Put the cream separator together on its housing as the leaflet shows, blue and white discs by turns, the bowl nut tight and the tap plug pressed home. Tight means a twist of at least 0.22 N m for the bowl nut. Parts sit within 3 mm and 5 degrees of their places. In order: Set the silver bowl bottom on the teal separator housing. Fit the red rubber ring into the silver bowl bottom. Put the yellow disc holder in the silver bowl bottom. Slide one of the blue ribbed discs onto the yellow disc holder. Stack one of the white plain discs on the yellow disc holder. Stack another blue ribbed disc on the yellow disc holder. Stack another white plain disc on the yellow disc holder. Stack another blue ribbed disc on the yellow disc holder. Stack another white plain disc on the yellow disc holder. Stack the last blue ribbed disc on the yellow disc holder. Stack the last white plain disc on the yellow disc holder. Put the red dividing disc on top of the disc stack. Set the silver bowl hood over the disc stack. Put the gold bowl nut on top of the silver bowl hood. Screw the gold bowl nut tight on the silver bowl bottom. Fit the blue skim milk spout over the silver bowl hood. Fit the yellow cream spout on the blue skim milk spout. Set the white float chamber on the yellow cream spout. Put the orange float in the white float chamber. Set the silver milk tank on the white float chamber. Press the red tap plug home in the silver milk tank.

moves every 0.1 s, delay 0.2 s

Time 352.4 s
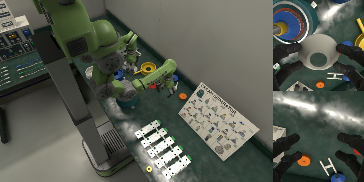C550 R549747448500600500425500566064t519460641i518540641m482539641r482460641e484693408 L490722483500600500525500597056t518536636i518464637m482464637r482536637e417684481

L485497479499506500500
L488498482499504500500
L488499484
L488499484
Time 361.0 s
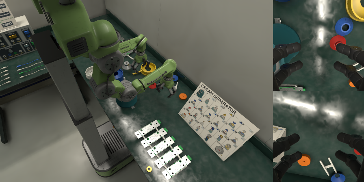C550 R549747448500600500425500566064t519460641i518540641m482539641r482460641e484694408 L506739501499600500586501552057t518537637i518463637m482463637r482537637e432686485

L520528520500514498500
L519528518500514498500
L517527515501513499500
L513526512501510499500
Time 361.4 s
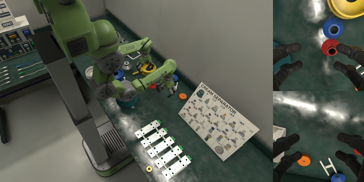C550 R549747448500600500425500566064t519460641i518540641m482539641r482460641e484694408 L515750510499600500594501534057t518537637i518463637m482463637r482537637e442688489

L509524510500506498500
L507524507500504498500
L505524504501503499500
L504525503501503499500
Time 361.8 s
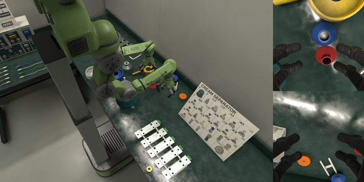C550 R549747448500600500425500566064t519460641i518540641m482539641r482460641e483694408 L521761516499600500598501519058t518537637i518463637m482463637r482537637e449689493

L504525503500503499500
L503523503500503499500
L502518503
L500510501500501499500
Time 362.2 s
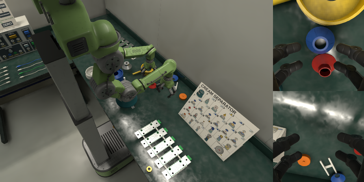C550 R549747448500600500425500566064t519460641i518540641m482539641r482460641e483694408 L524772518499600500599501515058t518537637i518463637m482463637r482537637e453689494

L499503500
hold
hold
hold
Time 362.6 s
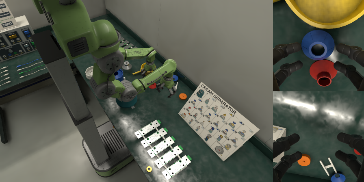C550 R549747448500600500425500566064t519460641i518540641m482539641r482460641e483694408 L525777519500600500599500513057t518537637i518463637m482463637r482537637e455690495

hold
L500498500
L500497500
hold
hold
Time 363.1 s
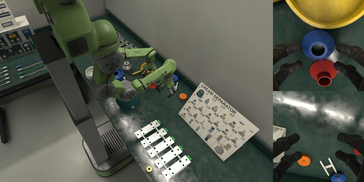C550 R549747448500600500425500566064t519460641i518540641m482539641r482460641e484694408 L524777519500600500599500513057t518537637i518463637m482463637r482537637e455690495

Re502505501 Le500507500
L498504500
L498510500
L498512500
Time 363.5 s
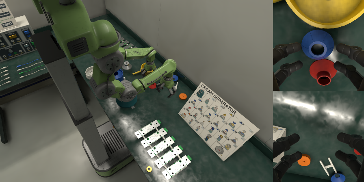C550 R549747448500600500425500566064t519460641i518540641m482539641r482460641e484694408 L525776519500600500599500513058t518537637i518463637m482463637r482537637e455691495

L497513500
L497511500
L498509500
L499506500
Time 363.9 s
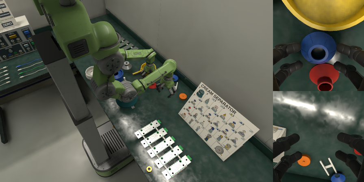C550 R549747448500600500425500566064t519460641i518540641m482539641r482460641e484695408 L524781519500600500599500513057t518537637i518463637m482463637r482537637e455692495

L499504500
L499503500
L499504500
L499505500
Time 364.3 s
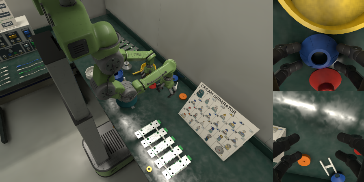C550 R549747448500600500425500566064t519460641i518540641m482539641r482460641e484695408 L524785519500600500599500513057t518537637i518463637m482463637r482537637e456692496

L499505500
hold
hold
hold
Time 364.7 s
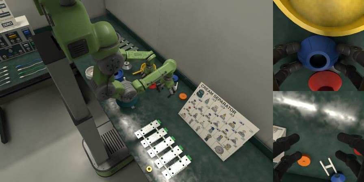C550 R549747448500600500425500566064t519460641i518540641m482539641r482460641e484695408 L524786519500600500599500513057t518536637i518463637m482463637r482537637e457692496

Lt500498500i500502500m500502500r500498500
Lt500496499i500507499m500507499r500494499
Lt500495499i500508499m500508499r500492499
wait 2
L498500499
L498498499
L498496499
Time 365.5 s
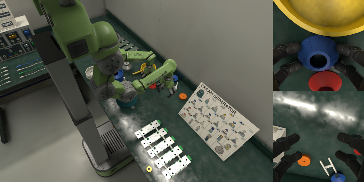C550 R549747447500600500425500566064t519460641i518540641m482539641r482460641e484695408 L524786519500600500599500513056t518536636i518464637m482463637r482536637e457692496

L499494500t500494498i500509498m500509498r500491498
L499493500
L499493500
hold
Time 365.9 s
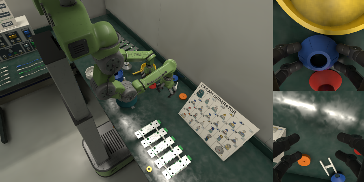C550 R549747448500600500425500566064t519460641i518540641m482539641r482460641e484695408 L524785519500600500599500513056t519536637i518464637m482464637r482536637e456693496

hold
hold
L498491499
L497482498500499500500
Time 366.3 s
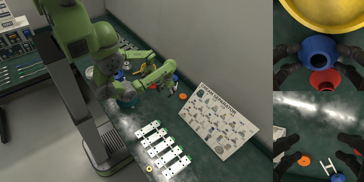C550 R549747448500600500425500566064t519460641i518540641m482539641r482460641e484695408 L524784519500600500599500513056t519536636i518464637m482464637r482536637e456693496

L496476497500498500500
L496475496
L495475496500498500500
L495475498
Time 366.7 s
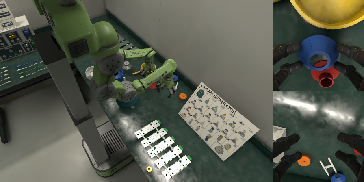C550 R549747448500600500425500566064t519460641i518540641m482539641r482460641e484695408 L523776518501600500599499514056t519536636i518464637m482464637r482536637e453693494

L494475497500498501500
L494474496
L493475494500497501500
L491475493500496501500
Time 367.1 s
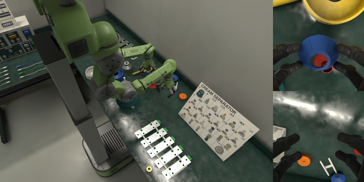C550 R549747448500600500425500566064t519460641i518540641m482539641r482460641e484695408 L521766517501600501599499517056t519536636i518464637m482464637r482536637e449692493

L489475490499495500500
L488474489499495500500
L487474488500495501500
L486475488500495501500
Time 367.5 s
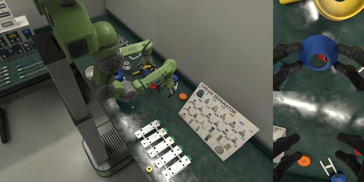C550 R549747448500600500425500566064t519460641i518540641m482539641r482460641e484695408 L517756514501600500597499523056t519536636i518464637m482464637r482536637e444691491

L486476487500495501500
L485476487500495501500
L485476487500495501500
L485477488499495501500
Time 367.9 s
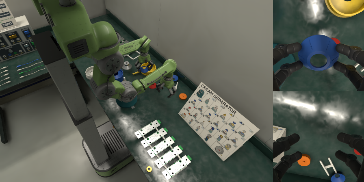C550 R549747448500600500425500566064t519460641i518540641m482539641r482460641e484695408 L512745509501600501596499530056t519536636i518464637m482464637r482536637e438690488

L485477487499495501500
L485478487500495501500e488489495
Re501500500 L484479486500495501500
L484481484500494500500
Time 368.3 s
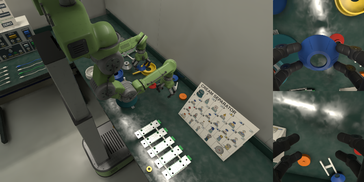C550 R549747448500600500425500566064t519460641i518540641m482539641r482460641e484695408 L506735503500600500593499537056t519536636i518464637m482464637r482536637e433688486

L483483481500495500500
L482483481500495501500
L482486479499495501500
L482488479499495501500
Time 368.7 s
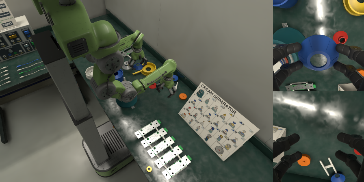C550 R549747448500600500425500566064t519460641i518540641m482539641r482460641e484695408 L500727496501600501590499544056t519536636i518464637m482464637r482536637e427685484

L482490478500495501500
L482492477500495501500t500495499
L482494476500495501500
L483494475500495500500
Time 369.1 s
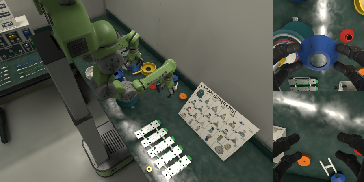C550 R549747448500600500425500566064t519460641i518540641m482539641r482460641e484695408 L493723488500600501586499550056t519536636i518464637m482464637r482536637e420683482

L482494475500495500500
L481495476499495501500
L483497479499496501500
L486499482
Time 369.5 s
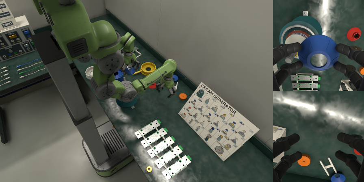C550 R549747448500600500425500566064t519460641i518540641m482539641r482460641e484695408 L486720477500600501582499557056t519536637i518464637m482464637r482536637e413682481

L488500484
L488500485
L489500486
L490500488
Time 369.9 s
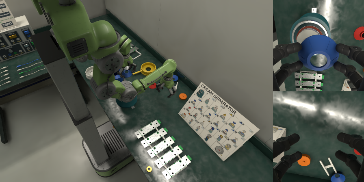C550 R549747448500600500425500566064t519460641i518540641m482539641r482460641e484695408 L480720470500600501581500559056t519536637i518464637m482464637r482536637e409682482

L491501490
L493501492
L496504495
L499507498
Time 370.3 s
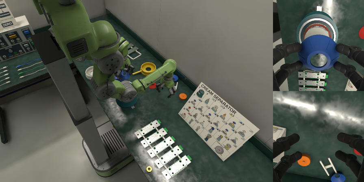C550 R549747448500600500425500566064t519460641i518540641m482539641r482460641e484695408 L477720465500600500581500559056t519536637i518464637m482464637r482536637e407683483

L500509500
L499511500
L498513499
L499515499
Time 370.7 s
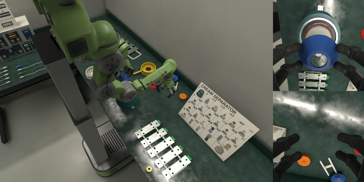C550 R549747448500600500425500566064t519460641i518540641m482539641r482460641e484695408 L477723465499600500581500559056t519536637i518464637m482464637r482536637e406685483

L499516499
L499516500
L499515499
L499513499
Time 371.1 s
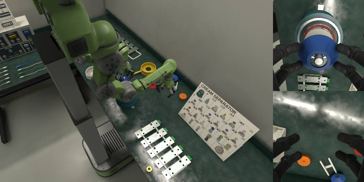C550 R549747448500600500425500566064t519460641i518540641m482539641r482460641e484695408 L476730464499600500581501559056t519536637i518464637m482464637r482536637e406689483

L499508499500499499500
hold
hold
hold
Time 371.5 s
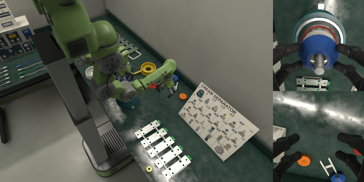C550 R549747448500600500425500566064t519460641i518540641m482539641r482460641e484695408 L476734464500600500581500559056t519536637i518464637m482464637r482536637e405692483

L499502501
L499504501
L499506500
L499507500
L499508500
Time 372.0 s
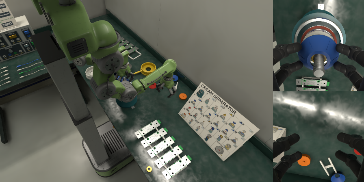C550 R549747448500600500425500566064t519460641i518540641m482539641r482460641e484695408 L476735465500600500580500559056t519536637i518464637m482464637r482536637e405693483

L498508500
L498508500
L499507500
L500505500
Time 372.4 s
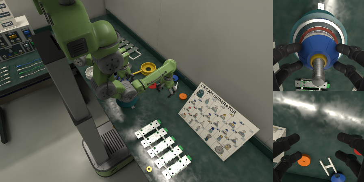C550 R549747448500600500425500566064t519460641i518540641m482539641r482460641e484695408 L476739465500600500581500559056t519536637i518464637m482464637r482536637e404695484

hold
hold
hold
Lt500498500i500504499m500505499r500495499
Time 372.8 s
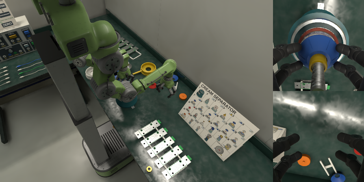C550 R549747448500600500425500566064t519460641i518540641m482539641r482460641e484695408 L476741465500600500580500559056t519536637i518464637m482464637r482536637e404696484

Lt500499500i500501500m500501500r500499500
Lt500501501i500499501m500499501r500501501
Lt500502503i500498503m500498503r500502503
Lt500503504i500497504m500497504
Lr500502502
Lt500501501i500499501r500501501
hold
